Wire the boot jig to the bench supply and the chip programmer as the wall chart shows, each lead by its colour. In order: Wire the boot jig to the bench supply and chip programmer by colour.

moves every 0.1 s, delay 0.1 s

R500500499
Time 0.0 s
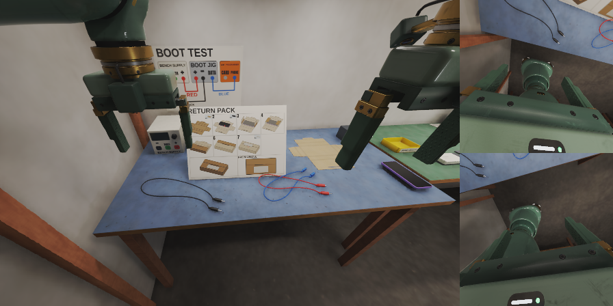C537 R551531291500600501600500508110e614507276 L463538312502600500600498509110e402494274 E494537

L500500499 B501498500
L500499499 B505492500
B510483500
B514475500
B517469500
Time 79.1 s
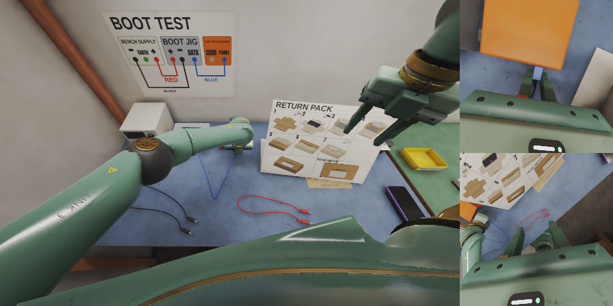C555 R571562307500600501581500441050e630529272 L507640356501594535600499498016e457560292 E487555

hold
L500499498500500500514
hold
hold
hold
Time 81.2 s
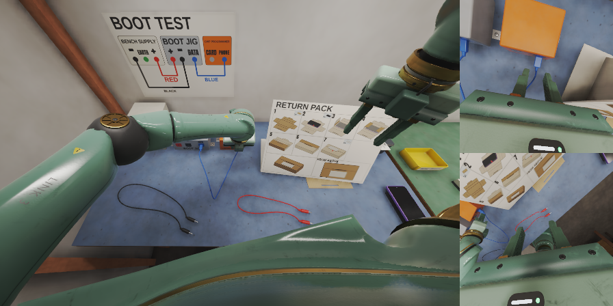C555 R571562307500600501581501441050e630529272 L506627350502594535600499496030e445550297 E487555

L490498487500510500500
L488497483500514500500
L486497481500516500500
L485497480501517499500
L485497479500517499500
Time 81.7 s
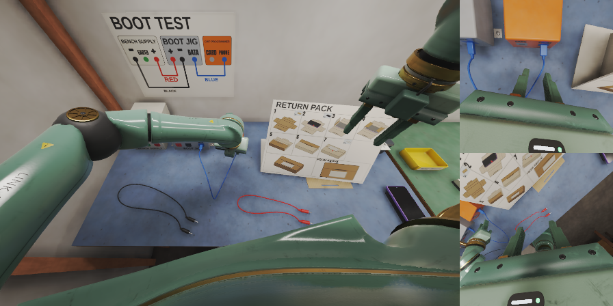C555 R571562307500600501581501441050e630529272 L500626342511593535596499472030e430547298 E487555

L484498478500517500500
L484499479500517500500
L485499479500517500500
L485498478500517500500
L485499478500517499500
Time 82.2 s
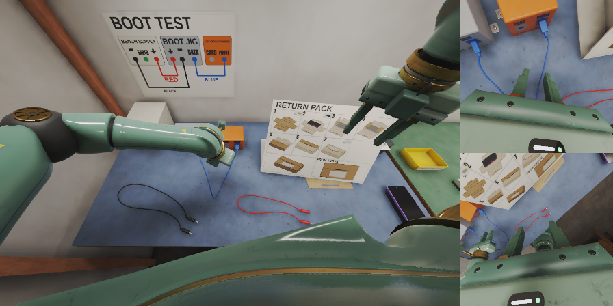C555 R571562307500600501581501441050e630529272 L492625332521593531584499446030e417546295 E487555

L485500478500517499500e476495492
L486501478500517500500
L487501479500517500500
L486501479500517500500
L484503479500517500500
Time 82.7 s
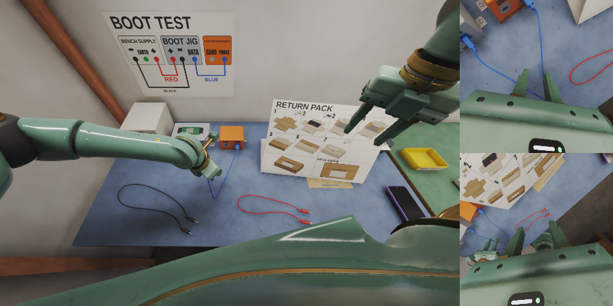C555 R571561307500600501581501441050e630529272 L483625319531592522560499420030e402544290 E487555

L484504479500516499500
L485504478500516499500
L486505478500517500500
L487507478500517500500
L487507478499517500500
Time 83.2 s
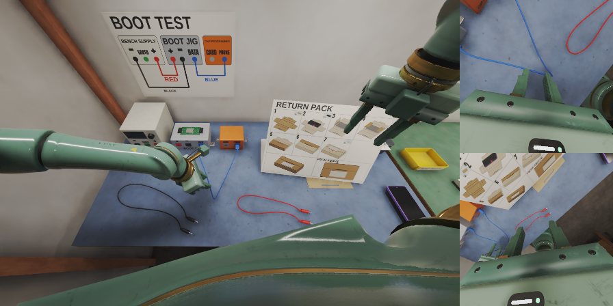C555 R571561307500600501581501441050e630529272 L476627309537592513536499407030e394543285 E487555

L486507478499517500500
L486507478500517500500
L487508478500517499500
L486509477500517500500
L486508478500517500500
